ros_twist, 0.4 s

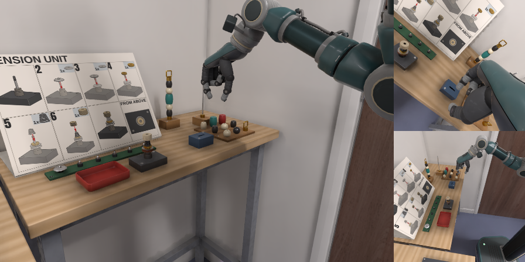R 384 -354 1022, 0 0 -100, 100 -8 0, 17, tips 15 24 123, 16 68 124, 6 43 73, -10 40 65, -21 39 58. Base. Camera 26 254 1154, 54 -78 -31, -82 -57 2

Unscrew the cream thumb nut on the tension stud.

twist: {linear: {x: 0.108, y: 0.159, z: -0.019}, angular: {x: 0.01, y: -0.01, z: -0.13}}
gripper: {position: 0.024}
thumb: {thumb_x: 0.000, thumb_y: 0.000, thumb_z: 0.000}
index: {index_x: 0.001, index_y: 0.005, index_z: -0.001}
middle: {middle_x: 0.000, middle_y: -0.003, middle_z: 0.001}
ring: {ring_x: 0.000, ring_y: 0.000, ring_z: 0.000}
little: {little_x: -0.002, little_y: 0.000, little_z: 0.000}
cmd_vel: {linear: {x: 0.000, y: 0.000}, angular: {z: 0.000}}
